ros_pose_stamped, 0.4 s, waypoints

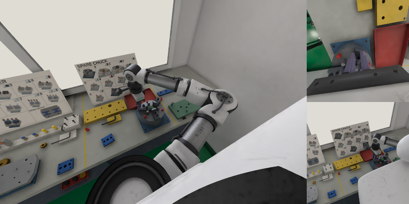R 642 -127 977, 1 0 -100, 100 6 1, 15. Base. Head -26 49. Camera 240 -34 1460, 60 -29 -75, -44 -90 0
pose: {position: {x: 0.6423, y: -0.1268, z: 0.9773}, orientation: {x: 0.686, y: 0.727, z: 0.003, w: 0.002}}
gripper: {position: 0.0153}
base: {forward: 0.0000, left: 0.0000, turn_left: 0.000}
head: {pan: -0.450, tilt: 0.849}

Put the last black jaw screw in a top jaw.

pose: {position: {x: 0.6442, y: -0.1272, z: 0.9752}, orientation: {x: 0.794, y: 0.608, z: 0.002, w: 0.000}}
gripper: {position: 0.0000}
base: {forward: -0.0001, left: 0.0001, turn_left: 0.000}
